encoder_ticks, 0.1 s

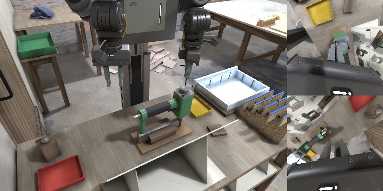R joints 128 24 -125 93 -71 34 -12, 558 -246 327, 0 0 -100, -25 -97 0, 28. L joints 121 5 -115 96 -64 28 -110, 511 53 271, 0 0 -100, 93 -36 0, 3. Torso joints 755. Base. Camera 1093 -322 687, -75 25 -61, 31 95 1
3506,2326,624,3102,1241,2430,1909,28,3421,2101,736,3142,1315,2368,792,3,755,0,0,2048

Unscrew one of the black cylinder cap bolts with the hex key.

3506,2326,624,3101,1241,2431,1909,28,3418,2100,735,3142,1317,2365,793,0,755,0,0,2048
